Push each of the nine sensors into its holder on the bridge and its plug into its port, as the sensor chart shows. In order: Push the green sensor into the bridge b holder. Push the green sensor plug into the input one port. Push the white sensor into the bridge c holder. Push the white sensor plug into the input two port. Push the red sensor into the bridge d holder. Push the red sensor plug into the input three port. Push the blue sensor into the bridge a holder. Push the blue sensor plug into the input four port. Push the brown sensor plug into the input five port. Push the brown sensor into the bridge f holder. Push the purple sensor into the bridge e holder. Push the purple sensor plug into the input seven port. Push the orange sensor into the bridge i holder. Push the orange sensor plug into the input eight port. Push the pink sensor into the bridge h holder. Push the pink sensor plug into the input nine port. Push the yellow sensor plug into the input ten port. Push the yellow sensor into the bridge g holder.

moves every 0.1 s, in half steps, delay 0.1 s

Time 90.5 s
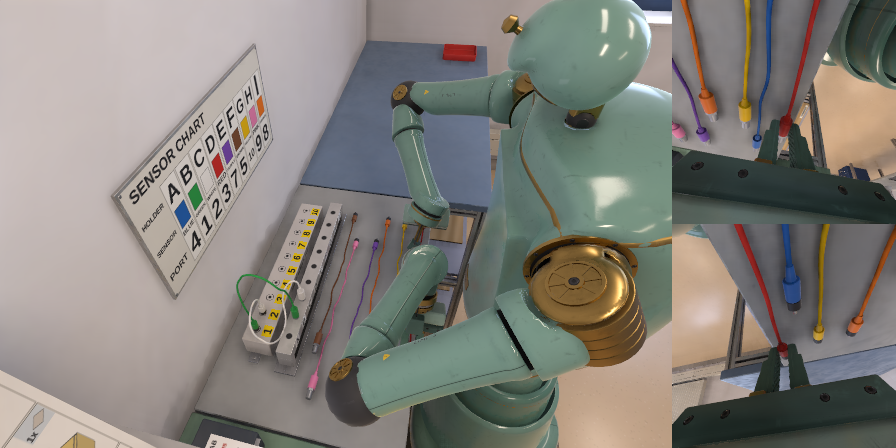C547 R549706442513582555403500524012e537629477 L526705346488592462598504478014e497646304

R497474492491502505500 L501474506510494503500
R495474489487502506500 L499476506512492503500
R493472489485502506500 L499478508513490506500
R487470488483502506500 L497480512517490506500
R480470485481502508500 L490482517519490506500
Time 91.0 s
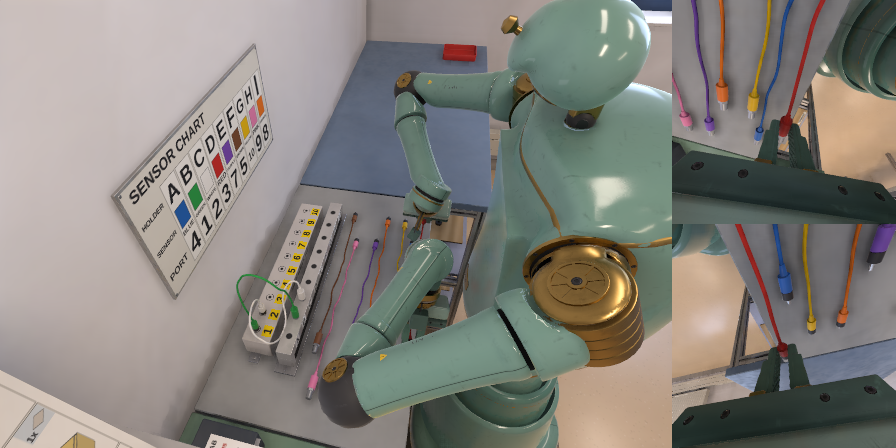C547 R548699440511588546403498526012e540624483 L526699347487595471599510486014e496643301

R468468480477502509500 L483482520519488506500e507506475
R457466477477504509500 L475480523521486509500
R445466473477504509500 L471480527521486509500
R435466470477504509500 L466482530523488509500
R429466467474502511500 L461482536523488509500
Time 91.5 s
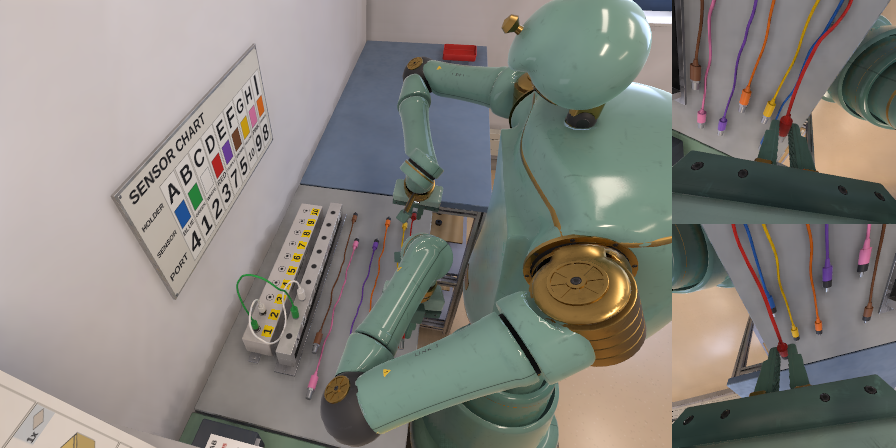C547 R536690433505596527404497529012e545619488 L520694353482598487598518500014e497643295

R421464468474504511500 L459484537523486509500
R415464468474504511500 L457486539523486509500
R414466465472504511500 L455486537525486511500e514520486
R414472463472504513500 L455486535525486511500
R416482462472504513500 L462488532525486511500
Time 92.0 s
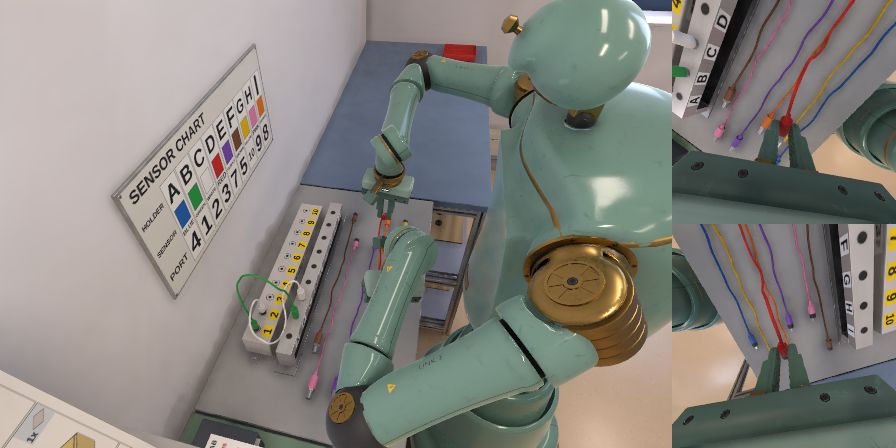C547 R515681424497600503406496534012e545618488 L508690363475597505596524517014e500647292

R418490462472504513500 L468490530525486509500
R420496460472504513500e494536485 L473490527525484509500
R422502458472504513500 L477490523525484509500
R421506456472504513500 L479492520525486511500
R419506454474504513500 L481492520525486511500
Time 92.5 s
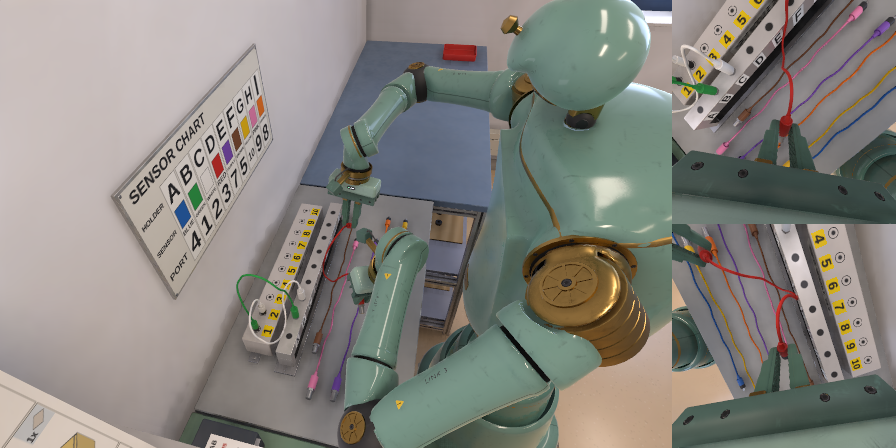C547 R493679413487597479408495538012e542626483 L500688370465591522590526536014e504651288

R417506452474504513500 L481492520525486509500
R417506452472504513500 L483494520525486509500
R419508452472504513500 L483492520525486509500
R423508454474504511500 L484492518525486509500
R431508455474504511500 L484494516523486509500
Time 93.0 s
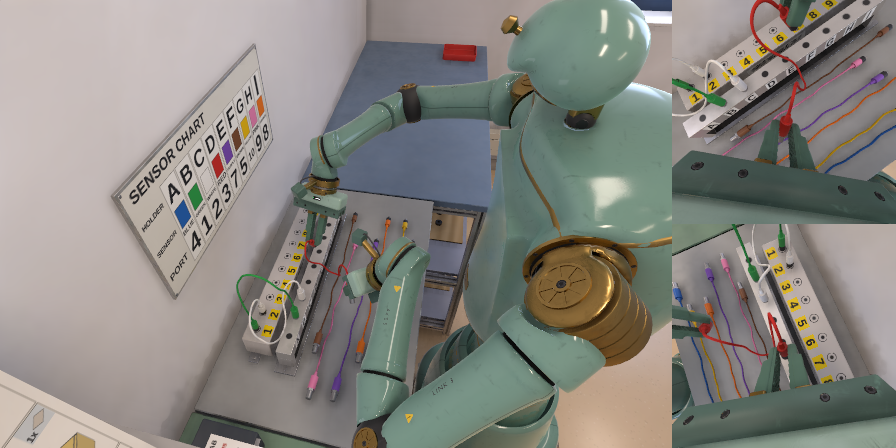C547 R471680400477587457409496542012e536635473 L495686375453581536581524553014e508655286

R441506457474504511500 L484494516523486509500
R451508460474504511500 L486494514523486509500
R460508463476504511500 L488494513523488509500
R470508464478504511500 L488496513521488509500
R478510469479504509500 L491496511521488509500
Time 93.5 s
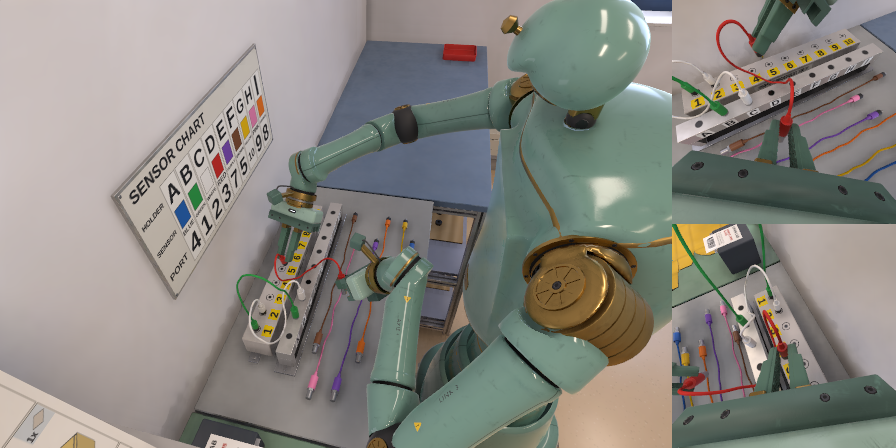C547 R456682390468573440411498545012e534643464 L491685379442568545572517567014e513659284

R481512472481504508500 L491494511519488508500
R485512472483502506500 L491494509519488508500
R487512474487502505500 L491494509519488508500
R489512478492502503500 L493496507517490508500
R490512483496502503500 L495498507517490506500
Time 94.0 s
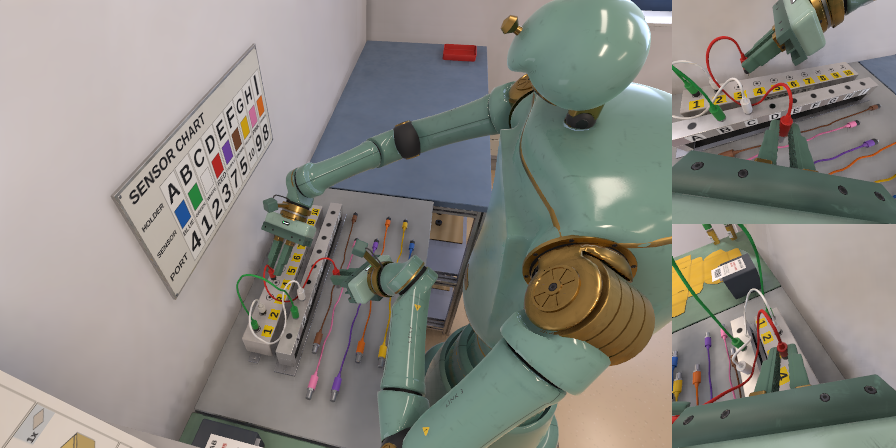C547 R451685382463561430412500547012e535649458 L488684382432556548563510577014e517663284

R492512485496500502500 L497498506517490506500
R492512487 L498496504515492506500
R494510487 L500496504513492506500
R495510487 L498498504511492505500
R497510492 L498498504511494505500
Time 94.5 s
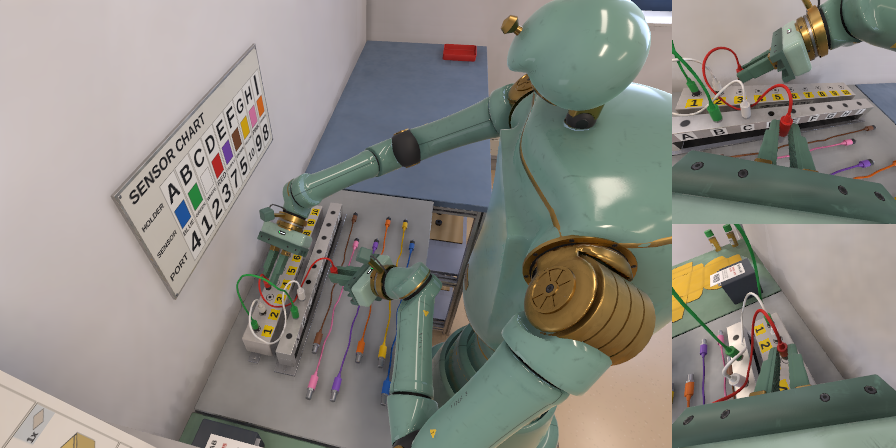C547 R449688379462559429412500548012e534651453 L487684383426545549556502583014e521667285

R501506494500500502500
hold
L502500500
hold
R500500500
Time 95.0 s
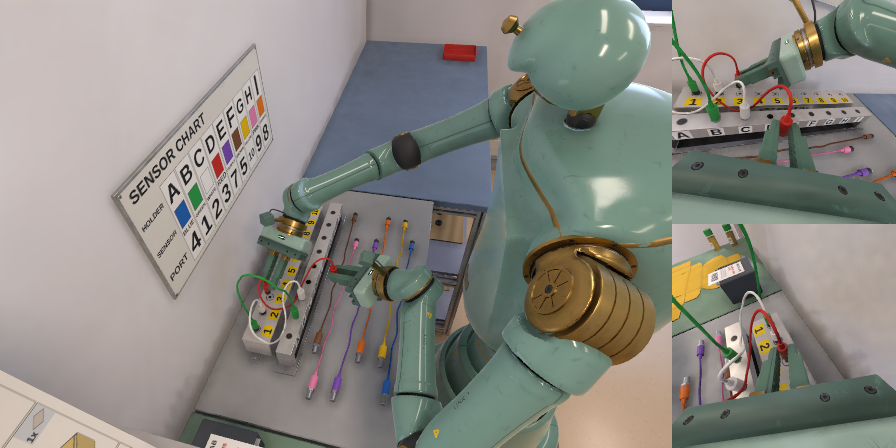C547 R449689378461559429412500548012e534651452 L487684384424542550555500584014e522667285

hold
R500500500
R502502500
R504506500
R504508500
R502506500
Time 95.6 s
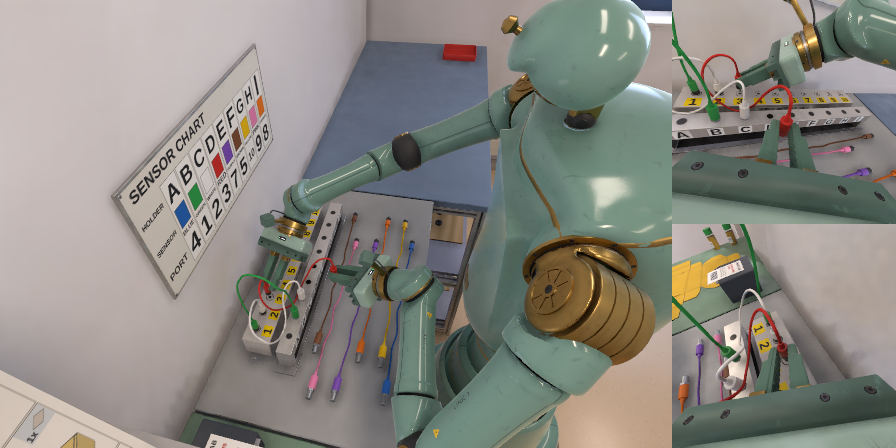C547 R449690378461559429412500548012e534652452 L487684384424542550555500584014e522667285

R500506500
R500506500
R502506500
R502508500
R502510500
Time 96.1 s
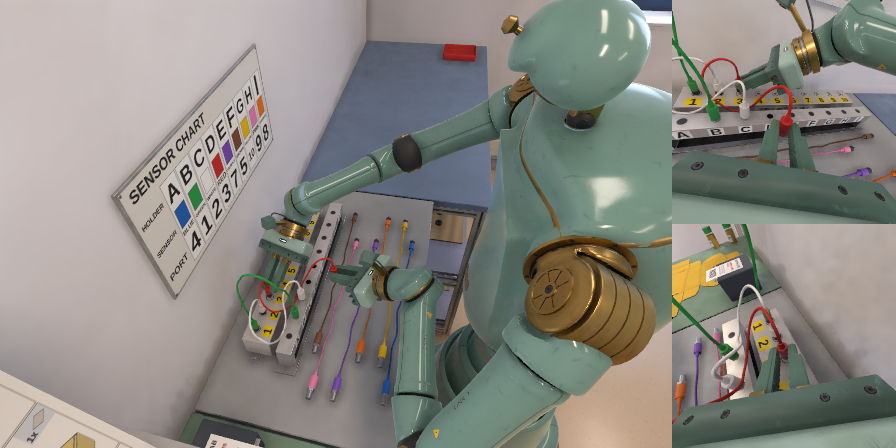C547 R449692378461559429412500548012e535653451 L487684384424542550555500584014e522667285

R502510500
R500512500
R500514502
R500516502
R502518500502502498500
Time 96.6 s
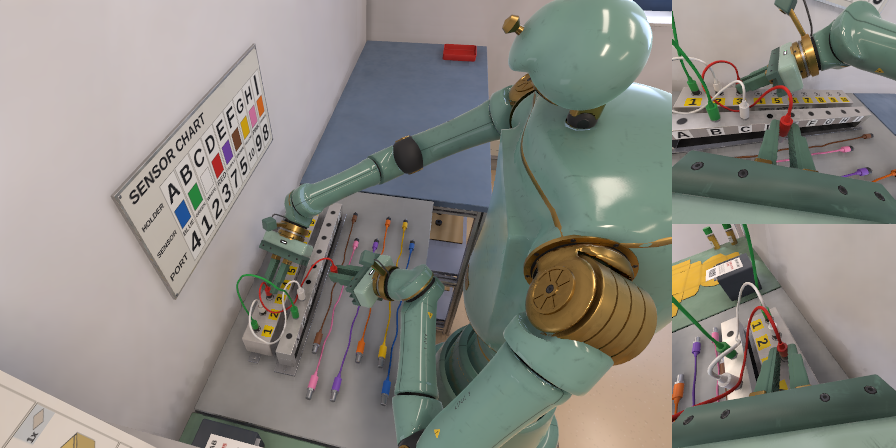C547 R449693378461558428412500547012e535654451 L487684384424542550555500584014e522667285

R502518500
R502518500
R502520502
R502524500
R500502500502500498500
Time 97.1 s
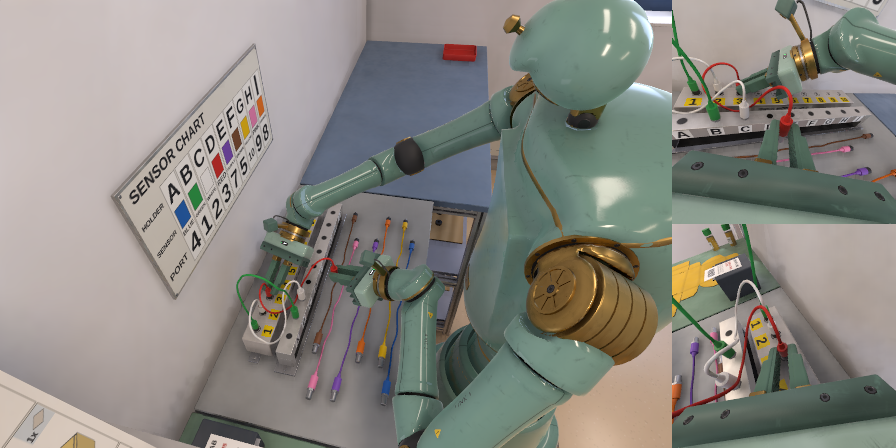C547 R449694378460557428412500548012e536654450 L487684384424542550555500584014e522667285

hold
hold
hold
hold
hold
R502498500502500498500
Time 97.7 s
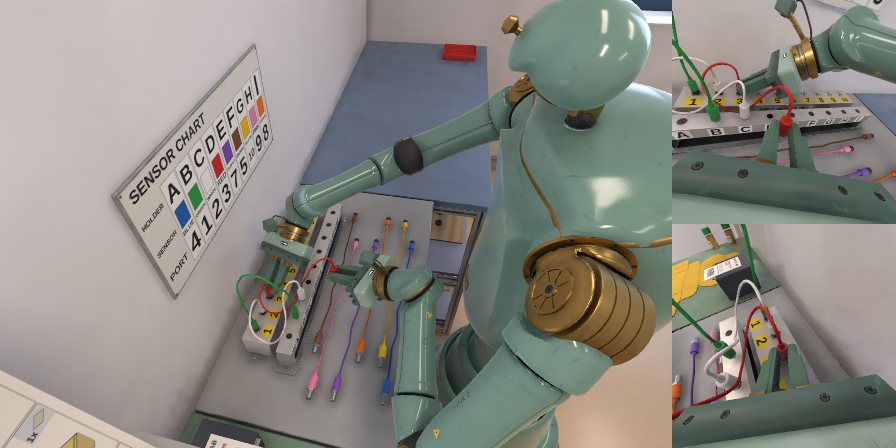C547 R449694378461558428412500548012e535654451 L487684384424542550555500584014e522667285

R502496500
hold
hold
hold
R502498500
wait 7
R502498500500500500514
R502498500500500500512
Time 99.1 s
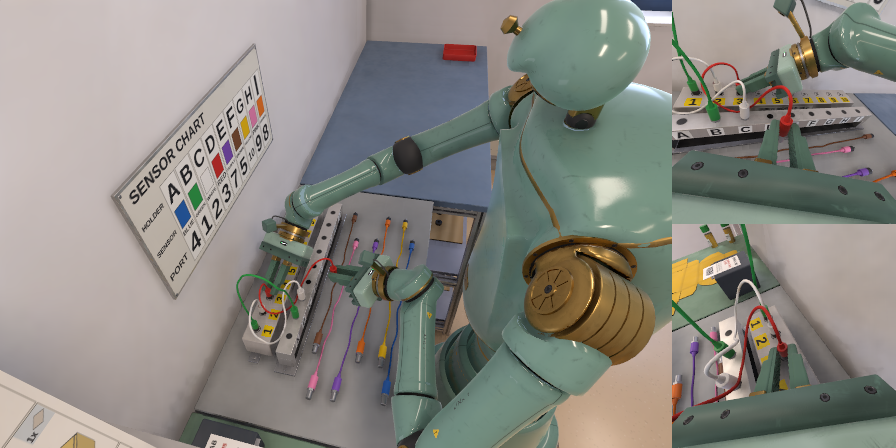C547 R449694378461559429412500548015e535654451 L487684384424542550555500584014e522667285

hold
R500500500
R500498500
R502490504
R503484510
R506482513502500498500
